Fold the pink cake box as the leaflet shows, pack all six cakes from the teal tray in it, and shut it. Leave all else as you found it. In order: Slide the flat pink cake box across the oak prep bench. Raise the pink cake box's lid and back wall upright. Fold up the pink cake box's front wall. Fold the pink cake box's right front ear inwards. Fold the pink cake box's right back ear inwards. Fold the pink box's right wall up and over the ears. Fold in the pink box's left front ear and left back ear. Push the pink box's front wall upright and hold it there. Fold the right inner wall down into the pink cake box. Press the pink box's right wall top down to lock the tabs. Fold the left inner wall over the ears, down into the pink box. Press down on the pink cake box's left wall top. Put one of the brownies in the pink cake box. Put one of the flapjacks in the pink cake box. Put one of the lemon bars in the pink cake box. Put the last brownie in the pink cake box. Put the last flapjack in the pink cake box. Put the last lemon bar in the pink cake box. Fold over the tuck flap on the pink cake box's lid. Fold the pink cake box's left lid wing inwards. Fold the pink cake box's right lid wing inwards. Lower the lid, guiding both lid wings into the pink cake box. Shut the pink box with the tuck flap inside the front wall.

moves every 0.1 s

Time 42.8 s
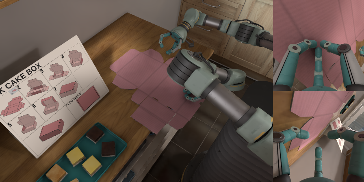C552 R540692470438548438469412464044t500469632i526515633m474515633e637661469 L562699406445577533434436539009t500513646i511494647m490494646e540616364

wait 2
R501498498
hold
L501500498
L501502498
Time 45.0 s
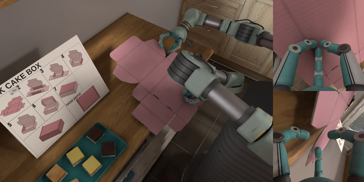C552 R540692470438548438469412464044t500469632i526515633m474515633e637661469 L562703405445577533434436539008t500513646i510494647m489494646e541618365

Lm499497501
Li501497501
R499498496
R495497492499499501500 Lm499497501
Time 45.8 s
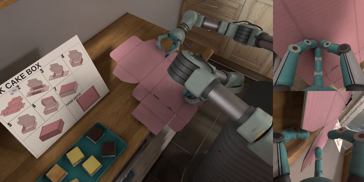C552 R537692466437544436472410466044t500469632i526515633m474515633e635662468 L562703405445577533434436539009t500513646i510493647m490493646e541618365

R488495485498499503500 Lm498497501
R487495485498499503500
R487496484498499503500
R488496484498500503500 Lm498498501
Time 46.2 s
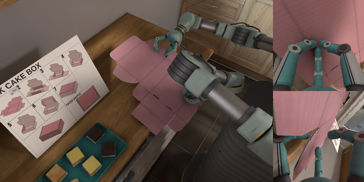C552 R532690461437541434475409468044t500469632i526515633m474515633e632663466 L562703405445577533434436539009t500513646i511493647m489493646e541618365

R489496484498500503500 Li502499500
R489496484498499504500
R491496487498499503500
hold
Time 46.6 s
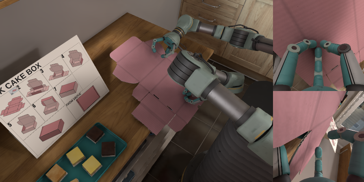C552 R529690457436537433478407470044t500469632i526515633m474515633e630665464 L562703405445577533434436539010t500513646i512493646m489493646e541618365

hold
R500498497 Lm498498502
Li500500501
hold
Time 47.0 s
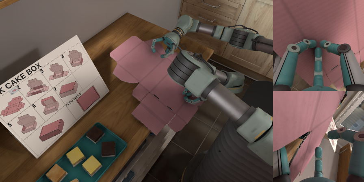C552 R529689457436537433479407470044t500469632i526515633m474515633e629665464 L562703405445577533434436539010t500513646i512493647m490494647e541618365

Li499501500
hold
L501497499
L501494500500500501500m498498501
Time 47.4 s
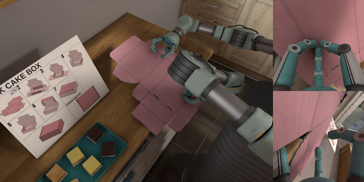C552 R529689457436537433479407470044t500469632i526515633m474515633e629665464 L562703405445577533434436539009t500513646i511493647m490494647e541618365

L501491500
L500490500m499499500
L499488501m501501499
Rt500501500 L496487502500499500500
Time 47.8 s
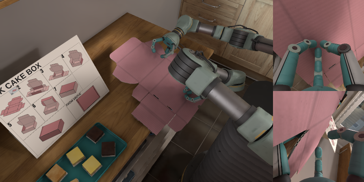C552 R529689457436537433479407470044t500469633i526515633m474515633e630665464 L562700406444576533434435539010t500513646i511494647m488492647e541616365

L489488508
L481489514m501501500
L475493518
L474497518
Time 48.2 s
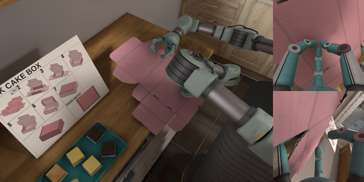C552 R529689457436537433479407470044t500470633i526515633m474515633e630665464 L557697410444577532434436539010t500513646i511494647m489493647e539614362

L478501515
L483502511
R502498497502499502500 L490503506
R503499497503499504500 L495504503
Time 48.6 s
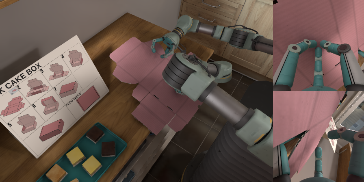C552 R529690457436537433479407469044t500470633i526515633m474515633e630665464 L551698414444577532434436539009t500513646i511494647m490494647e536616359

R504499497504498505500 L498504501
R504499496504498506500 L499504500
R503498496504497506500 L500504500
R503499496504497506500 L499505500m499500500
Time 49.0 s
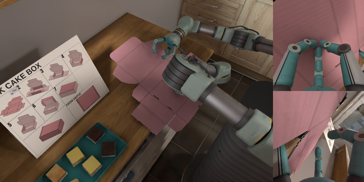C552 R530690456435535433487407465044t500470633i526515633m474515633e631666464 L551699415444577532434436539008t500513646i511495646m490495646e536617360

R503499497504497506500 L499506500
R503500497504498505500 L499507499m498498501
R503500497505498505500 L499508499i500497501
R503499497505498505500 L499508499m497496502
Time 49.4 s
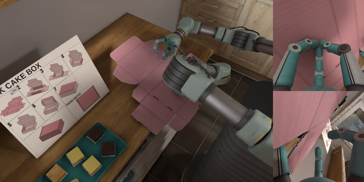C552 R530690455435534433493409460045t500469633i526515633m474515633e632667464 L551700415444576532434435538006t500513646i511498645m491497645e536618360

Rt500502499 L498508499i500495502
R502498498 Li500494502m497493503
Li500493503
R501499498500500501500t500503498 Li501492503m496491504
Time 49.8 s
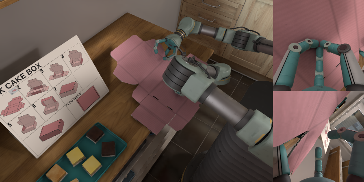C552 R531690455434534433496409458045t500468633i526515633m474515633e633668464 L551701415444576532434435538006t500513646i510499645m490498644e536619360

Li501491503m496490504
R500498498500500500500t500504498 Li501490504m496489505
L497505500i501489504m496488505
Rt500504498 L495506502i501488504m495488505
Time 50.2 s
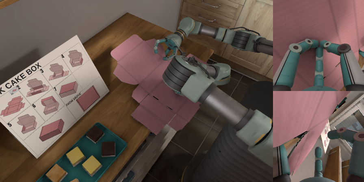C552 R531690455434534433497409458045t500469633i526515633m474515633e633668464 L551701415444576532434435538006t500513646i510497645m491497645e536619360

L493506504i501487504m495487505
L491507505i502487504
R500499499 L490507505m493488505
Rt500504498 L489508506
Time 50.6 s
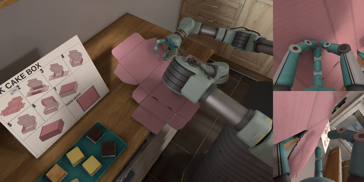C552 R531690455434534433497409458045t500469633i526515633m474515633e633668464 L549700416444576532434435539007t500513646i509494646m493493645e536619359

L489508506i504489504m491491506
Rt500505498 L489508506m490492506
L491508504i506490504m489492506
L492508503m488492506
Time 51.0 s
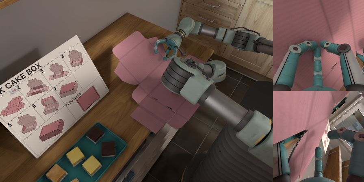C552 R531690455434534433497409458044t500470632i526515633m474515633e633668464 L547701418444576532434436539006t500513646i507493646m493493646e535620359

Li507491504m487492506
Li508491505
Li509491505m487491506
Rt500503499 L497507500i510491505m486491506
R501497498501500501500 Li511491505
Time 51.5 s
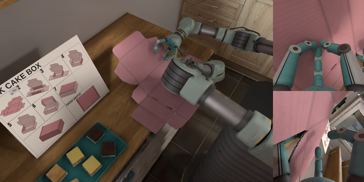C552 R531690455434534432497409458044t500470632i526515633m474515633e633668464 L546701418444576532434436539006t500513646i507493645m492494646e535620359

R504493497503497505500 Li512491506m485491506
R508489494507494510500 Li513491506
R510486492510492513500t500503499 Li513491507m485490507
R512485491511491515500 Li514491507
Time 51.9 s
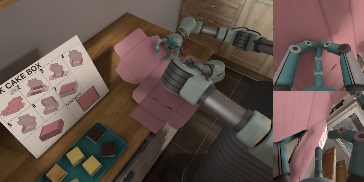C552 R533688454435532431507412453044t500470633i526515633m474515633e635668465 L546701419444576532434436538006t500513646i508494645m490495646e535620359

R512487491511490516500 Li515491507m485489506
R512490492511489517500t500503499 Lm485489506
R511493493511489517500 Li515490507m485488506
R510495493510489517500 Li515490507m484488506
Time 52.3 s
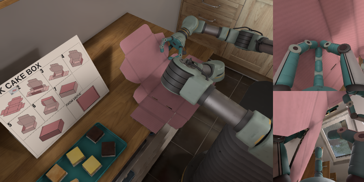C552 R537685452437529427528422445044t500470633i526515633m474515633e638669466 L546701419444576533434435538007t500513646i509495646m490495646e535620359

R509497494510489517500t500503499 Li516490507
R510498494510489517500
R510498494510488517500 Li516489506m484487506
R510499493511488517500
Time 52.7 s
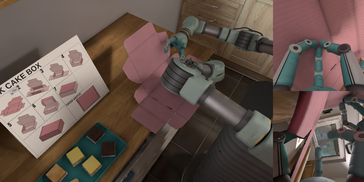C552 R540684450441525423549435442044t500470633i526515633m474515633e638670466 L546701419444576533434435538008t500513646i510495646m490495646e535620359

R511499493511488517500 Li515488506
R511500493511489517500 Li515488506m484487507
R512499493511490517500
R513499492512491517500 Li515487506
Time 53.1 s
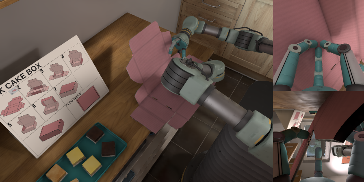C552 R543684448446523419568454442044t500470633i526515633m474515633e638669466 L546701419444576533434435538008t500513646i510495646m490494646e535620359

R515499490512493516500t500503499
R516500489513495515500
R516501488513496515500t500503499 Li516487506m483486507
R516503487513497515500
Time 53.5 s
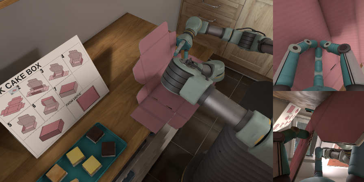C552 R547683446448525418577473442044t500469634i526515633m474515633e644671467 L546701419444576533434435538008t500513646i511495646m490494646e535620359

R516504487513497515500
R516504487513498515500 Li515486506
R515505486514498515500e523514499
R515506486514499515500
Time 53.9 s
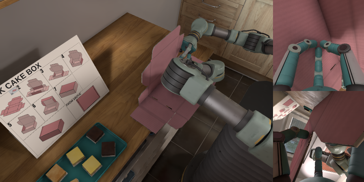C552 R552684443445527421582496442045t500469634i526515633m474515633e652675467 L546701419444576533434435538009t500513646i511494647m489494646e535620359

R515506486514499515500
R514505487513499513500
R510504490509499509500 Lm483486507
R506502494
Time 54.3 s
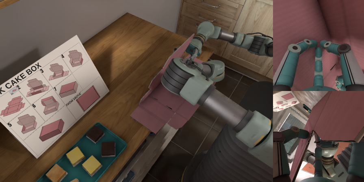C552 R556686439441529424581518444045t500469634i526515633m474515633e659678467 L546701419444576533434435538009t500513646i511494647m489494646e535620358

Li515486506
R501500498501500500500
Rt500504498 Li515485506
Lm483485507
R498499499499500497500
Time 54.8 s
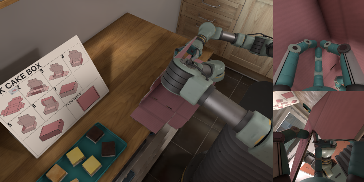C552 R557686439441529425580523445045t500469634i526515633m474515633e660679467 L546701419444576533434435538009t500513646i511494647m489494647e535620358

R495498502496500494500
R491496504492500491500
R489496506490501489500
R488496507490501488500t500504499
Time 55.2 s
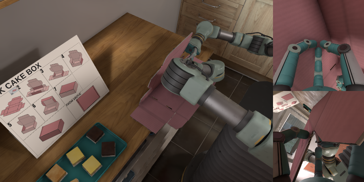C552 R555685440442528423582513444044t500470633i526515633m474515633e656677467 L546701419444576533434435538009t500513646i511494647m489494647e535620358

R488497508490501487500
R490498506491501489500
Li514485506
R497500500497500496500t500502499
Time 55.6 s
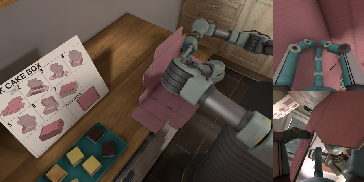C552 R552684442445527421582499442043t500471633i526515633m474515633e651675467 L546701419444576533434435538009t500513646i511494647m489494647e535620358

R499500499
Lm482486506
Rt500501499
R499500499500500499500
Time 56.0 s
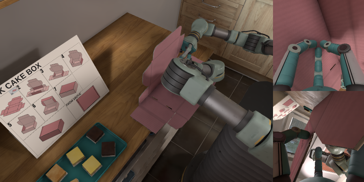C552 R552684443445527421582496442043t500471633i526515633m474515633e651675467 L546701419444576533434435538009t500513646i511494647m489494647e535620358

R497499500497500496500
R494498502494500492500
R492497503491500489500
R492497504491500489500t500501500
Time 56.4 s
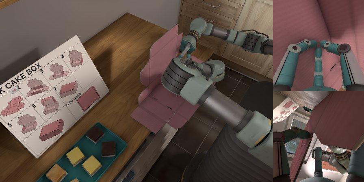C552 R551684443446527420581490442044t500470633i526515633m474515633e648674467 L546701419444576533434435538010t500513646i511494647m489493647e535620358

R494497502493500492500 Li514486506
hold
hold
hold
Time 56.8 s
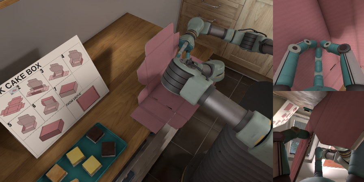C552 R549684444448525418580479443044t500470633i526515633m474515633e645673467 L546701419444576533434435538010t500513646i511494647m489494647e535620358

R499499498500499499500 Lm483487507
hold
hold
hold
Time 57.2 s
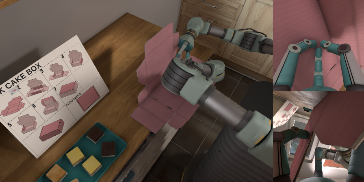C552 R549684445449525418580479443044t500470633i526515633m474515633e645672467 L546701419444576533434435538010t500513646i511494647m489494647e535620358

R497499501
R494499504 Lm483487506
R491499507
R489499508
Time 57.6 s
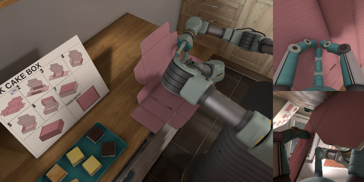C552 R548684446449525418580479444044t500470634i526515633m474515633e643671467 L546701419444576533434435538010t500513646i511494647m489494647e535620358

R488498509
R489498508 Lm484487506
R492498506
Rt500500499 Li513486505
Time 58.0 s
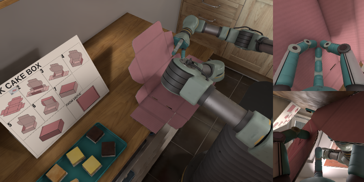C552 R545684449449525418580479444044t500470633i526515633m474515633e638669466 L546701419444576533434435538010t500513646i511494647m489494647e535620358

hold
hold
hold
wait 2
R499500500
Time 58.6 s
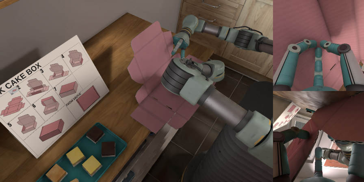C552 R544684449449525418580479444044t500470633i526515633m474515633e637668466 L546701419444576533434435538010t500513646i511494647m489494647e535620358

hold
R499500500t500500501
hold
hold
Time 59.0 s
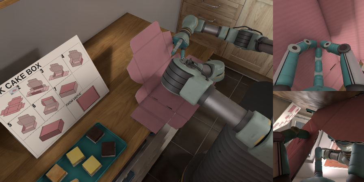C552 R544684450449525418580479444044t500469634i526515633m474515633e637668466 L546701419444576533434435538010t500513646i511494647m489494647e535620358

hold
L500498497i512486506
L501487497
L502480498500500500500m485487506
Rt500501499 L503477498i508491503m491491503e502482497
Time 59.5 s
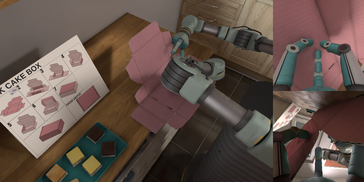C552 R543684450449525418580478444044t500469634i526515633m474515633e637668466 L546698419444576532434435538027t500513646i519484651m478485652e535618358

L503481499i502497500m499497500
L502487499i492509496m511509496
Li490512495m513511495
Li491511495m512510495
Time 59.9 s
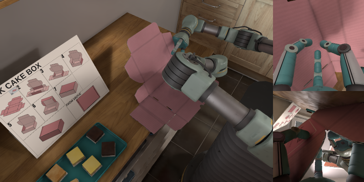C552 R544684450449525418580479444044t500470633i526515633m474515633e637668466 L546693419444576533434435538024t500512646i518485650m480486651e536613357

hold
hold
L497495495502494496500t500508500i506497500m494497499
L494491490503489492500t500517500i514492500m486492500
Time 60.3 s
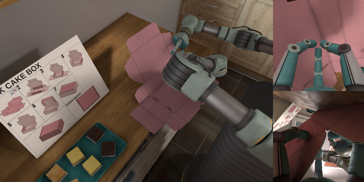C552 R544684450449525418580479444044t500470633i526515633m474515633e637668466 L546693419444576532433435537012t500514646i512493646m488493647e535613357

L488489484504484488500t500524500i521488500m479488500
Rt500500499 L484489479504483487500t500524500i521487500m478488500
L479489474504482486500i515491500
L476489470504482486500
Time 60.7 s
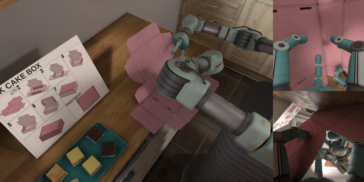C552 R544684450449525418580479444044t500470632i526515633m474515633e637668466 L542690413450582526420444521064t500541647i534480647m466480647e529614349

L473489467504482486500
L471490464504482486500
L469491462504482487500
L468492461504482487500
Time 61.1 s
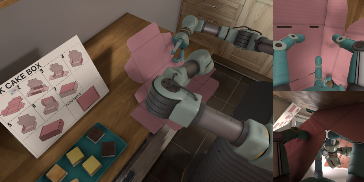C552 R544684450449525418580479444044t500470632i526515633m474515633e637668466 L534688404457588521411455504071t500544647i537478647m462478646e521616333

L469494463504482487500
L470496465504482486500
L472498468504482486500
L475499471504482487500
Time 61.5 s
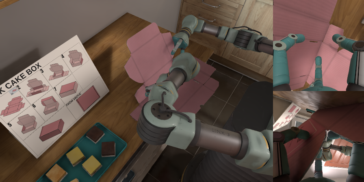C552 R544684450449525418580479444044t500470632i526515633m474515633e637668466 L524686391468593518406471481071t500544647i537478647m462478646e516619316

L478500474502481488500e495509470
L480501477500480489500
L481503479498480489500
L481505480497480490500
